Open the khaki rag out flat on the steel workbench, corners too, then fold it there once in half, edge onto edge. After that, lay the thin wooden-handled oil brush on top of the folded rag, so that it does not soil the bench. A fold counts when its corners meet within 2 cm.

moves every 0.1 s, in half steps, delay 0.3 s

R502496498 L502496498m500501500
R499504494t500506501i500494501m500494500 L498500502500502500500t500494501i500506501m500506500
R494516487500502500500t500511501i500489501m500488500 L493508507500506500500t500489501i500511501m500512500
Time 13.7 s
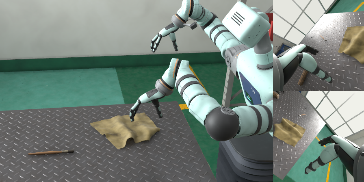C528 R536661641500600500401500485081t513490603i518589604m503590605e593649704 L515684542500600500599500515081t513510603i518411604m503410605e565646476

R489530480500504500500t500511501i500487501m500488500 L486516512500510500500t500488501i500512501m500512500
R484540473500504500500t500512500i500489500m500488500 L482520515502514500500t500488500i500511500m500512500
R480544471500506502500t500511500i500489500m500488500 L479522519502516502500t500489500i500511500m500512500
R478546469500506502500t500512500i500490500m500488500 L477524519500516502500t500488500i500511500m500512500
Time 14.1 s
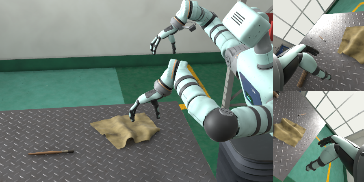C528 R534666639501600500401501486067t513499605i518578606m503579605e592648703 L513686544500600499599500511067t513501605i518422606m504421605e563649477

R478548469500504502500t500512500i500489500m500488500 L477526521500516500500t500488500i500511500m500512500
R478550469500504502500t500511500i500488500m500488500 L475526521502518500500t500489500i500512500m500512500
R478550469498506502500t500510500i500487500m500488500 L475526521502518502500t500490500i500513500m500512500
R478548469498506500500t500510500i500494500m500495500 L477524521500516502500t500490500i500506500m500505500
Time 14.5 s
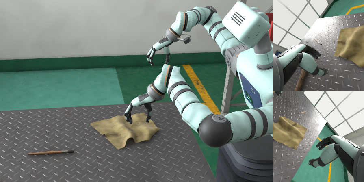C528 R529677632500600501400500490040t513513605i518565606m503565605e590639699 L507692549500600499600500499039t513487605i518435606m504435605e561656480

R478548469500506500500t500504500i500495500m500495500 L477524521500516500500t500496500i500505500m500504500
R478550471500506502500t500504500 L477526519502518500500t500496500m500502500
R478550471500506502500t500503499i500496499m500497499 L477528519502520502500t500495498i500506498m500504499
R478550469498506502500t501509498i500494498m500496499e448476438 L479528519502520502500t500498500i500501500m500501500
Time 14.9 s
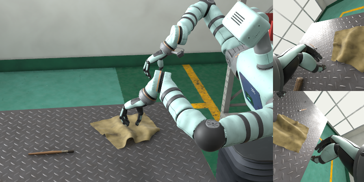C528 R523689626501600501400501495019t513524605i518554606m503555606e584626690 L501698554501600499599499485018t513476605i518446606m504445605e559662484

R480550471498506502500t500501500i500501500m500500499e445496446 L479530517502520502500i500499500
R482554471500506502500i500502500m500501500e444514457 L479530517500520502500
R484554473500504502500i500503501e445528464 L481534517500514500500
R483554477e449540472 L484536516
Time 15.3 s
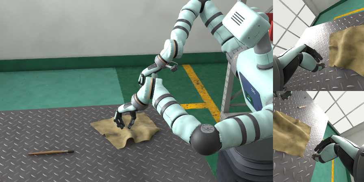C528 R518701619500600500400500500009t513529604i518550605m503551605e573620677 L496705558500600500595500470013t513474604i518448605m504448605e558669488

R488552482e456546481 L488538512
R494550489e465544489 L495542505
R497544493e473534490 L500540502
R500538498e479524489 L502536500
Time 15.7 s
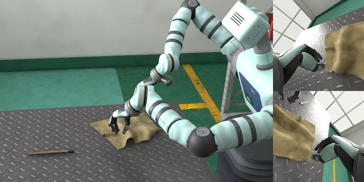C528 R515712615500600501400500501014t513526605i518553606m503553605e565625672 L492713561501600500593499464014t513474605i518447605m504447605e557673492

R502528498e484516487 L502528500
R504522499e487516492 L504522499
R502512498 L502512498
hold
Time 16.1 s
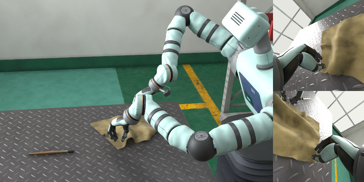C528 R514722614500600501400500501014t513526605i518553606m503553605e559632669 L491722562500600500593500464014t513474605i518447605m504447605e557678494

hold
hold
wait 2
L504496499
R504494499 L505494497
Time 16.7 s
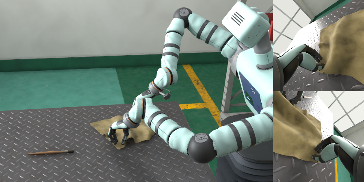C528 R514725614500600500400500501014t513526605i518553606m503553605e558634669 L491725562500600500593500464014t513474605i518447605m504447605e558680494

hold
hold
hold
R504480503
R507462507
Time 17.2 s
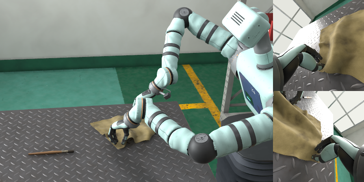C528 R514724614500600500400500501014t513526605i518553606m503553605e558634669 L491724562500600500593500465014t513474605i518447605m504447605e558680493

R510450514
R515444524
R523450548500496500500
R532460571500492500500
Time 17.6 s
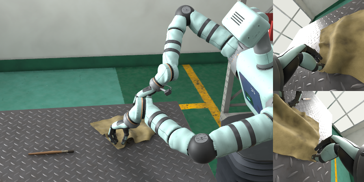C528 R515719615500600500400500501014t513526605i518553606m503553605e560632671 L491725562500600500593500464014t513474605i518447605m504447605e558680493

R536470584500488498500
R538480588500486498500
R536484584500486500500
R533488576502488500500
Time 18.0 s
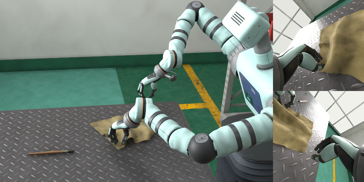C528 R521709630500600500400500495014t513526605i518553606m503553605e578634691 L491724562500600500593500464014t513474605i518447605m504447605e558680493

R531488567502490498500e585556543 L502496498
R527490563502492498500e573546527
R522490554502492498500e560534517
R520490545500494500500e549526509
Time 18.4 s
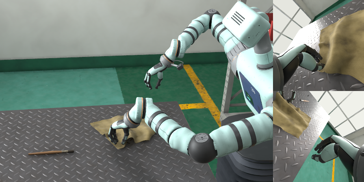C528 R527707645499600499401499487014t513526605i518553606m503553605e596646704 L491724562500600500593500464014t513474605i518447605m504447605e558680493

R517492535500496500500
R514494526500496498500
R508496515
hold
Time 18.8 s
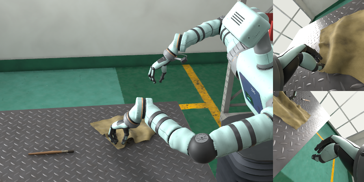C528 R532705657500600499402499481014t513526605i518553606m503553605e614657708 L491724562500600500593500464014t513474605i518447605m504447605e558680493

R502496498
hold
hold
hold
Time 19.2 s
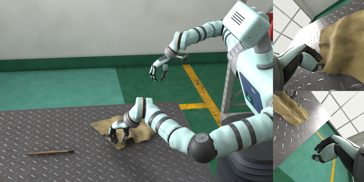C528 R533705659501600499402500480014t513526605i518553606m503553605e616658709 L491724562500600500593500464014t513474605i518447605m504447605e558680493

R502496500e496512501
Re492540501
Re492554501
Re490562499 Le500504502
Re487572494
